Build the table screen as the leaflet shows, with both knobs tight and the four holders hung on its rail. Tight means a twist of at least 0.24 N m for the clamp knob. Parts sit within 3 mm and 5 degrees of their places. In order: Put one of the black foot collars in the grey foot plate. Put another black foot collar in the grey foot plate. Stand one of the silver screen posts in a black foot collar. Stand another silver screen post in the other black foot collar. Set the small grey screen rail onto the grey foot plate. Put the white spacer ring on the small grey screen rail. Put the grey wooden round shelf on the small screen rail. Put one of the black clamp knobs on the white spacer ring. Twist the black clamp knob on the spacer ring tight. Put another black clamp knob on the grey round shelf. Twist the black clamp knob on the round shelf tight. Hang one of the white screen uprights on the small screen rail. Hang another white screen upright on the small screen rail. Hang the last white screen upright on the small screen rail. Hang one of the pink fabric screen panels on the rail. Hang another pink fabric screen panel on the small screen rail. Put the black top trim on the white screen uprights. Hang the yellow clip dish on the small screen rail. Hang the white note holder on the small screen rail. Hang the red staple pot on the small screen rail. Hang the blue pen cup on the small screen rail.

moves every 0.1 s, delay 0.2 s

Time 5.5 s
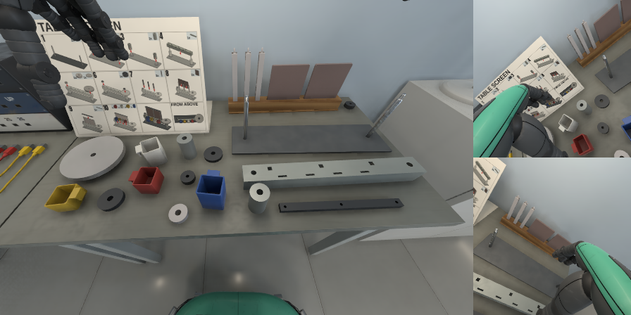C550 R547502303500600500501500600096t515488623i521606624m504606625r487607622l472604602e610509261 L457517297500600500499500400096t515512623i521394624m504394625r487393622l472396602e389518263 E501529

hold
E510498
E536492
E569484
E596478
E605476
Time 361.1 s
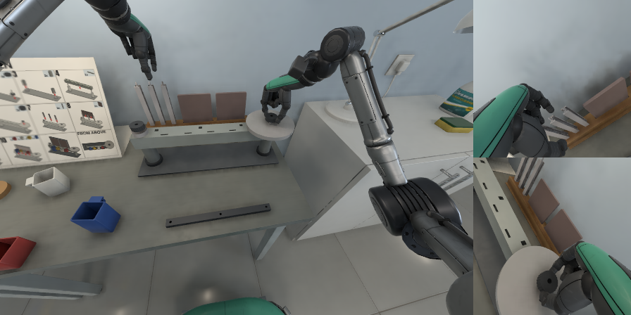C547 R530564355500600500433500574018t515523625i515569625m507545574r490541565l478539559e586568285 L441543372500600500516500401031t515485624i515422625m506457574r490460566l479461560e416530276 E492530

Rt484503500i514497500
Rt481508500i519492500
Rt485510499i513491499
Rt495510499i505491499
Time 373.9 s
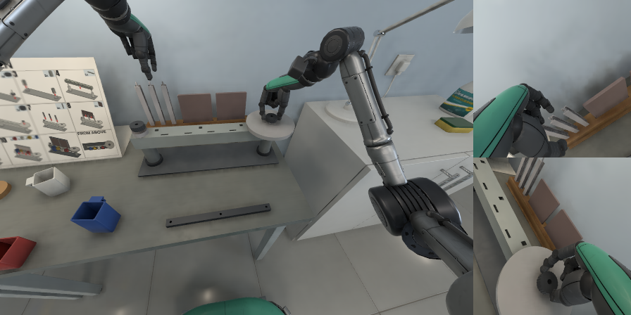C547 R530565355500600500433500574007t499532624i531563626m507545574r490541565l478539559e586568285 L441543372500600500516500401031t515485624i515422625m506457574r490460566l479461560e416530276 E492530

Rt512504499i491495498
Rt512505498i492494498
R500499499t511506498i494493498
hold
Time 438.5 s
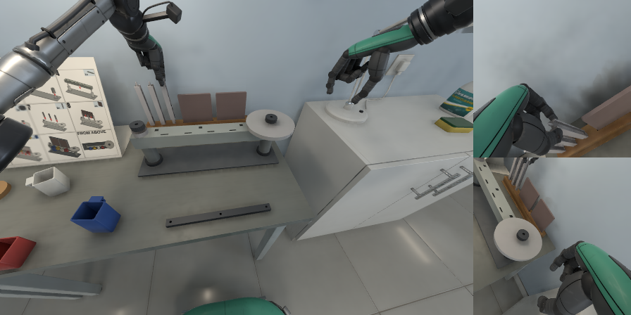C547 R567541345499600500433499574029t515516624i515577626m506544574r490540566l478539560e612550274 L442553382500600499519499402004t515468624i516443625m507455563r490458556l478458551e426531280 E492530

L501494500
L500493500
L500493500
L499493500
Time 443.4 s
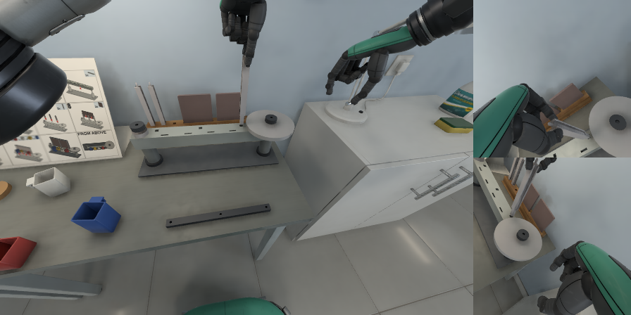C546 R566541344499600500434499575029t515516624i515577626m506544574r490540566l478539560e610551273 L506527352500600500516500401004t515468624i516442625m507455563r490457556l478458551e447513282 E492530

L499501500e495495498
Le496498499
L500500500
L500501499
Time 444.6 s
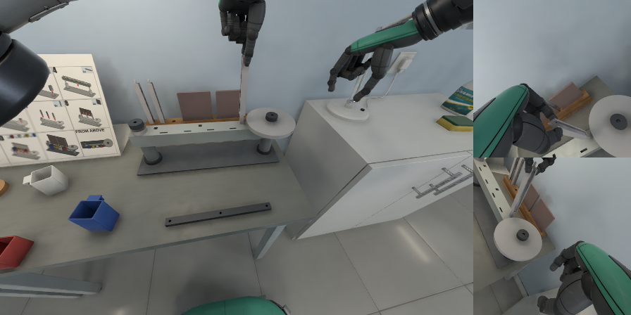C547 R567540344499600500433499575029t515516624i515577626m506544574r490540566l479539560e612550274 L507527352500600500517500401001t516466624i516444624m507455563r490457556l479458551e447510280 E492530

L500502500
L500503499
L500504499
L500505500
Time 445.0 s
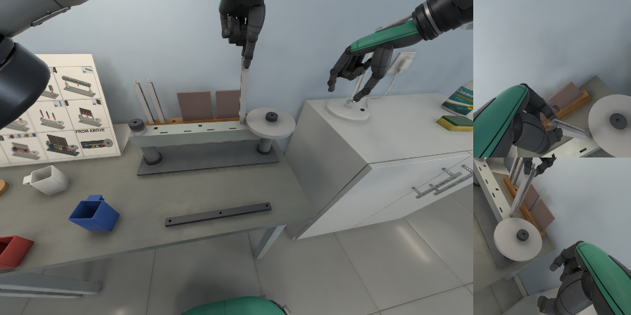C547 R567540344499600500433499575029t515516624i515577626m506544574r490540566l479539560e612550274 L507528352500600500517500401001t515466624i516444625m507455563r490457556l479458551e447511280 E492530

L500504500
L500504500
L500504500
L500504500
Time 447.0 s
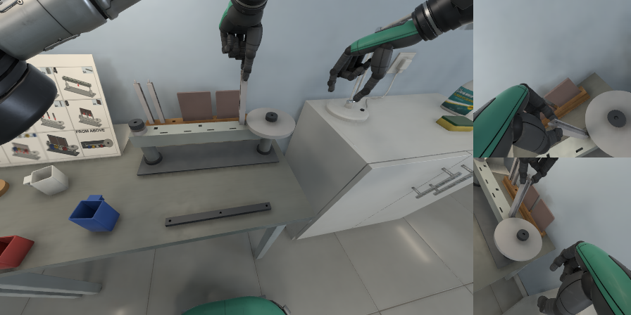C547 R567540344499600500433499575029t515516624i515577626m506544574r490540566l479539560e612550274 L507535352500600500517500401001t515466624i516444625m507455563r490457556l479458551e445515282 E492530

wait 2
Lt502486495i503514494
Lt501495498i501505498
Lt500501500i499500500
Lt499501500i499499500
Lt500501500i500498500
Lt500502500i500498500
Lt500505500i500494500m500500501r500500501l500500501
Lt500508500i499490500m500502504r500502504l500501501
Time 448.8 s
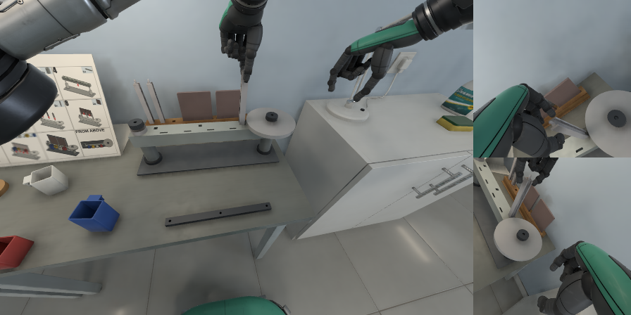C547 R567540344499600500433499575029t515516624i515577626m506544574r490540566l479539560e612550274 L507535352500600500517500401017t515476624i515431625m507457573r490460565l479461559e445515281 E492530

hold
hold
hold
hold
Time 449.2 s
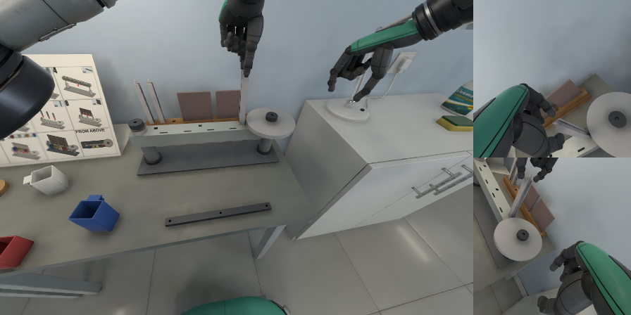C547 R567540344499600500433499575029t515516624i515577626m506544574r490540566l479539560e612550274 L507532352500600500517500401016t515476624i515431625m507457574r490460566l479461559e446513281 E492530

L499491500
L498483500
L495482500501500500500
L489487501
L478492505
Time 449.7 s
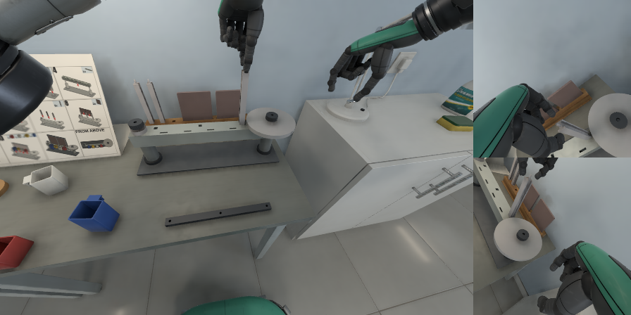C547 R567540344499600500433499575029t515516624i515577626m506544574r490540566l479539560e612550274 L507530352500600500517500401016t515476624i515431625m507457574r490460566l479461559e446512281 E492530

L468495510
L459498514
L456499515500499499500
L458500514e475502496
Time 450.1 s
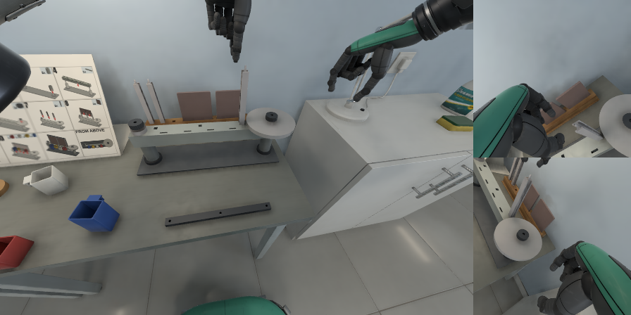C547 R567540344499600500433499575029t515516624i515577626m506544574r490540566l479539560e612550274 L499525354500600501517501401016t515476624i515431625m507457574r490460566l479461559e442511280 E492530

L462501514
L463502513
L463505513
L461507514500499500500
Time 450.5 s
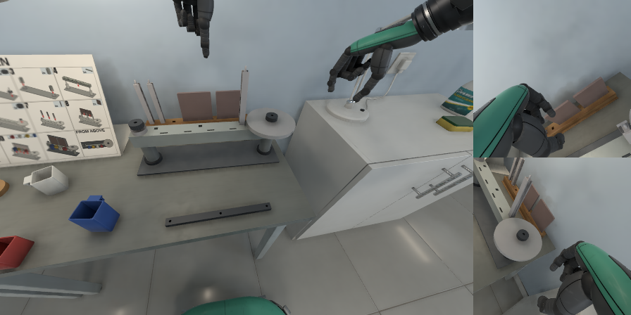C547 R567540344499600501433499574029t515516624i515577626m506544574r490540566l479539560e612550274 L482525360501600500518500402016t515476624i515431625m507457574r490460566l479461559e432512279 E492530

L461508514
L462510514
L463512514
L463514514
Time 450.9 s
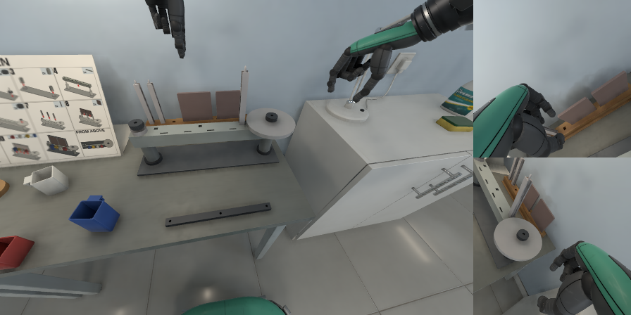C547 R567540344499600500433499575029t515516624i515577626m506544574r490540566l479539560e612550274 L468528365501600500518500402016t515476624i515431625m507457574r490460566l479461559e425515278 E492530

L465514513500499500500e488505496
L466516513
L468515513
L471516513
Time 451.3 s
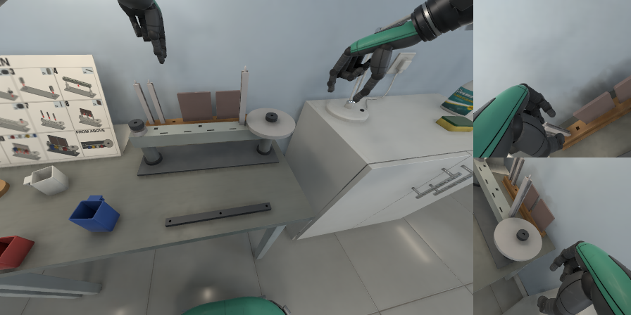C547 R567540344499600501433499575029t515516624i515577626m506544574r490540566l479539560e612550274 L453533370501600500519500402016t515476624i515431625m507457574r490460566l479461559e420519276 E492530

L474516513501499501500
L478520511
L482521509
L487518506
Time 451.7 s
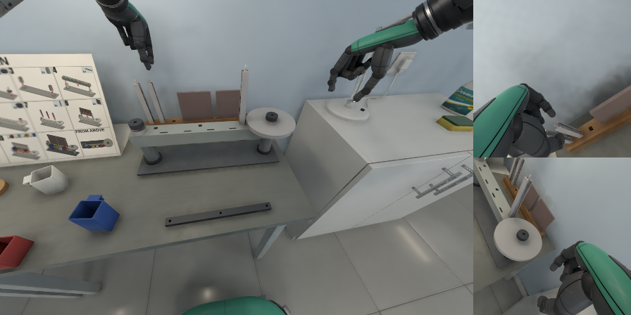C547 R567540344499600501433499575029t515516624i515577626m506544574r490540566l479539560e612550274 L439540376501600500520500402016t515476624i515431625m507457574r490460566l479461559e418521276 E492530

L492513503
L497507501
hold
hold
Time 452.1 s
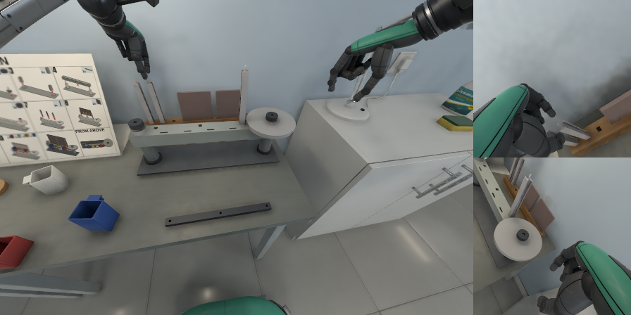C547 R567540344499600500433499575029t515516624i515577626m506544574r490540566l479539560e612550274 L433547379500600500520500402016t515476624i515431625m507457574r490460566l479461559e417524276 E492530

hold
L500501500
L500503500
L500505501
L500506501
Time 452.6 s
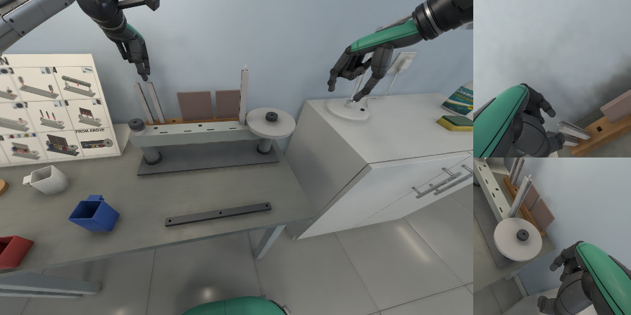C547 R567540344499600500433499575029t515516624i515577626m506544574r490540566l479539560e612550274 L433548379500600501520501402016t515476624i515431625m507457574r490460566l479461559e417525276 E492530

L500506501
L500505500
L500505500
L500506501
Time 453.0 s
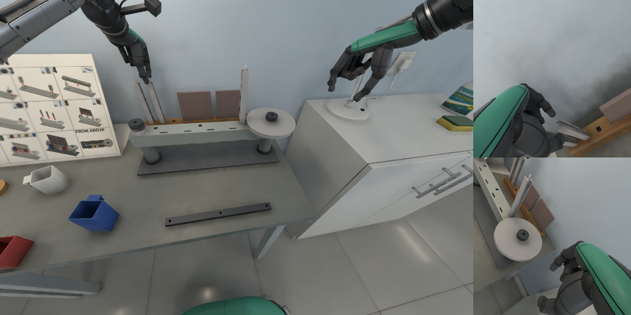C547 R567540344499600500433499575029t515516624i515577626m506544574r490540566l479539560e612550274 L433551379500600500520500402016t515476624i515431625m507457574r490460566l479461559e417526276 E492530

L499506501
L499506501
L498505501
L499505501
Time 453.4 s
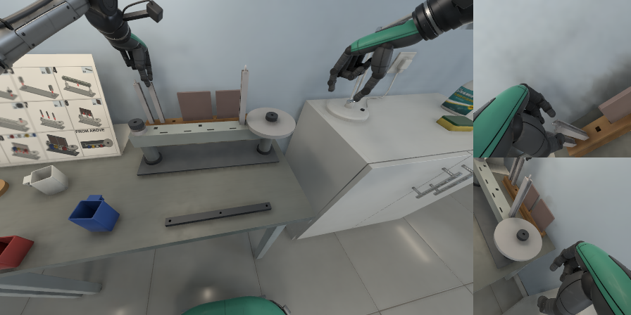C547 R567540344499600500433499575029t515516624i515577626m506544574r490540566l479539560e612550274 L433553380500600501520500402016t515476624i515431625m507457574r490460566l479461559e417527276 E492530

L499505501
L500504501
L500503501
hold
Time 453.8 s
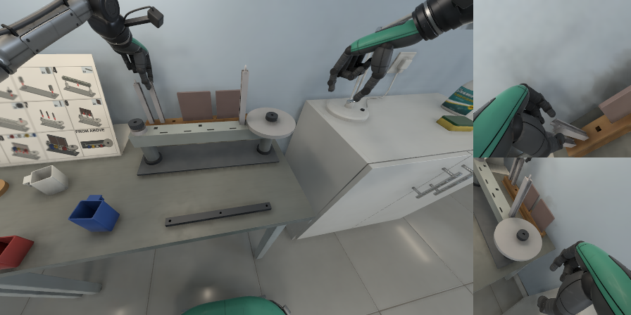C547 R567540344499600500433499575029t515516624i515577626m506544574r490540566l479539560e612550274 L432556380500600501520501402016t515476624i515431625m507457574r490460566l479461559e417529276 E492530

hold
hold
Lt500498500i499502500
Lt500496500i499504500
Li500504500
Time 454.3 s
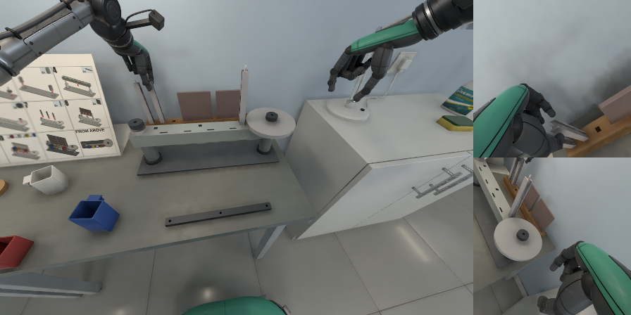C547 R567540344499600500433499575029t515516624i515577626m506544574r490540566l479539560e612550274 L432557381500600501520501402016t515475624i515431625m507457574r490460566l479461559e417529276 E492530

Lt500497500i500504500
Lt500497500i500504500
Li500504500
Lt500497500i501504500
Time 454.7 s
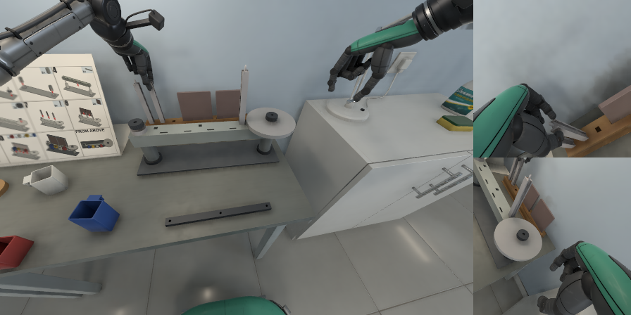C547 R567540344499600500433499575029t515516624i515577626m506544574r490540566l479539560e612550274 L432557381500600501520501402010t515471624i515435625m507457574r490460566l479461559e417529276 E492530

Li501504500
Lt500497500i500504500
Lt500501500i500501500
Lt501493498i501507497m500500499r500500499l500499499
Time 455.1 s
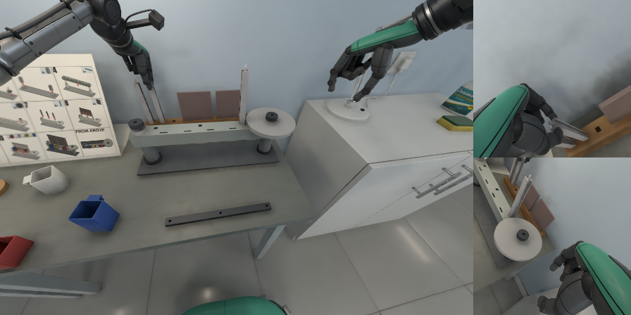C547 R567540344499600500433499575029t515516624i515577626m506544574r490540566l479539560e612550274 L432557381500600501520501402005t515469624i516440626m507457574r490460566l479461559e417529276 E492530

Lt501485495i502514494m500500497r500500497l501500497
Lt502481494i503517493l501499497
Lm500500497r500500497
Lt502482494m500500497r500500497l500500498
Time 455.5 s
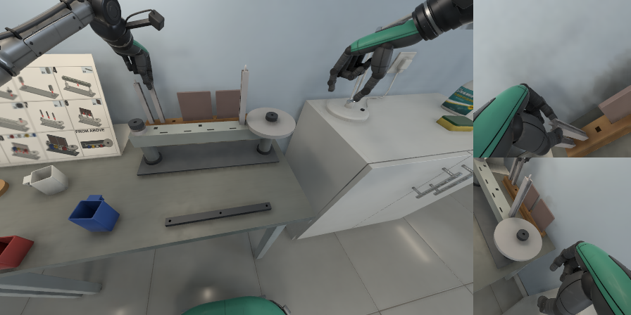C547 R567540344499600500433499575029t515516624i515577626m506544574r490540566l479539560e612550274 L432557381500600500520500402003t515468624i516442624m507457572r490460564l479461557e417529276 E492530

Lm500500497l500500498
Lm500500497r500500497l500500498
hold
Lm500500497r500499497l500499498
hold
L499498500m500500497r500499498l500499498
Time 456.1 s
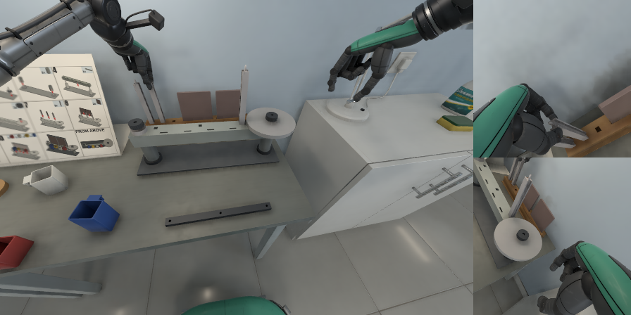C547 R567540344499600500433499575029t515516624i515577626m506544574r490540566l479539560e612550274 L432557381500600501520501402003t515467624i516442625m507456568r490460560l479460554e417529276 E492530

L499496499
L500494499
L500493499m500499498r500499499l500499499
L500491500
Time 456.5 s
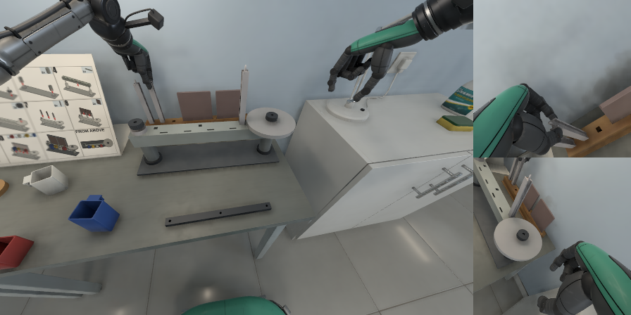C547 R567540344499600500433499575029t515516624i515577626m506544574r490540566l479539560e612550274 L432556381500600500520500402003t515467624i516442625m507456564r490459557l479459552e417529276 E492530

L500488500
L500486500
L500486500
L500486500
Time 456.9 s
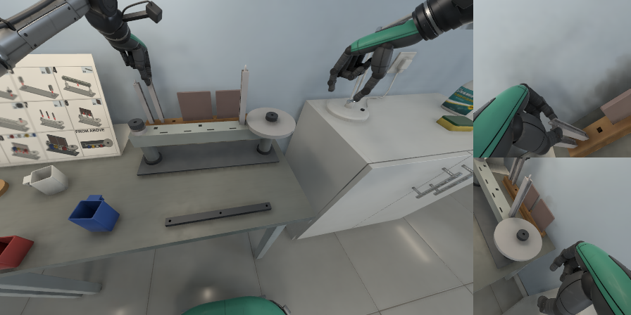C547 R567540344499600500433499575029t515516624i515577626m506544574r490540566l479539560e612550274 L432554381500600500520500402003t515467624i516442625m507455563r490458557l478458551e418527276 E492530

L500486500e504489500
L500490500
L500496499
hold
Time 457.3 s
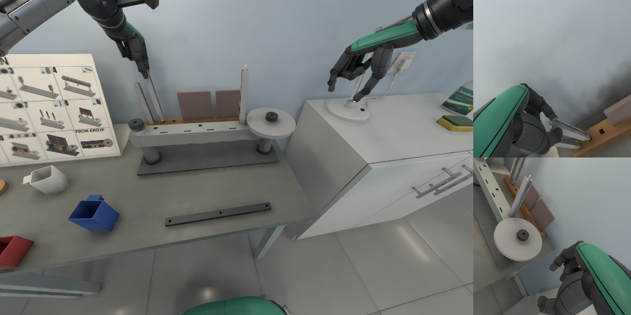C547 R567540344499600500433499575029t515516624i515577626m506544574r490540566l479539560e612550274 L432547381500600500520500402003t515467624i516442625m507455563r490458556l478458551e419524277 E492530

hold
hold
L500498499
L500494498
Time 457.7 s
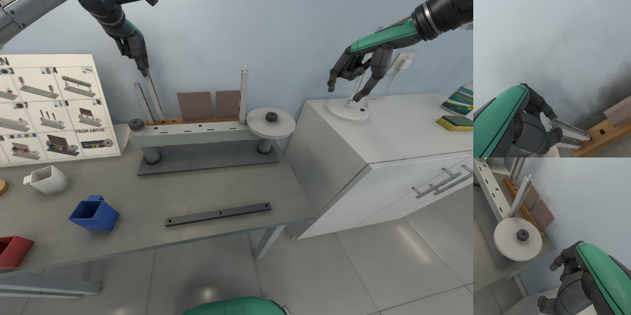C547 R567540344499600500433499575029t515516624i515577626m506544574r490540566l479539560e612550274 L432547381500600501520501402003t515467624i516442625m507455563r490458556l478458551e419523277 E492530

L500488497
L501482495
L503479492
L505477489
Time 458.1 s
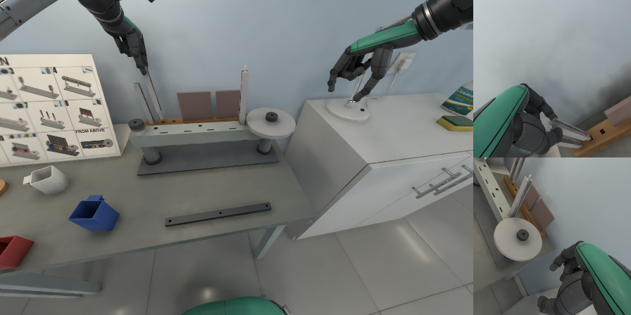C547 R567540344499600500433499575029t515516624i515577626m506544574r490540566l479539560e612550274 L432545380500600501520501402003t515467624i516442625m507455563r490458556l478458551e419522277 E492530

L508478487
L512479486499501500500
L515480485
L518481484
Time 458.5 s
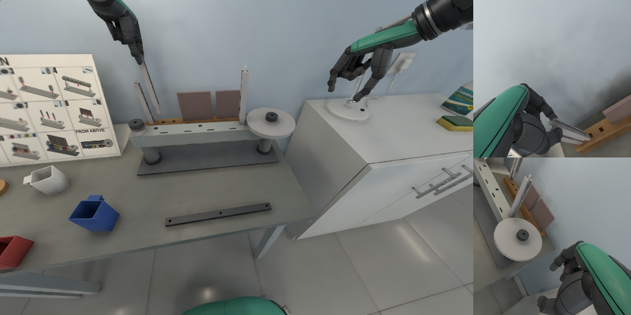C547 R567540344499600500433499575029t515516624i515577626m506544574r490540566l479539560e612550274 L433537377500600501520501402003t515467624i516442625m507455563r490458556l478458551e418519275 E492530

L520483483
L523484483500501499500
L525486484
L525488484
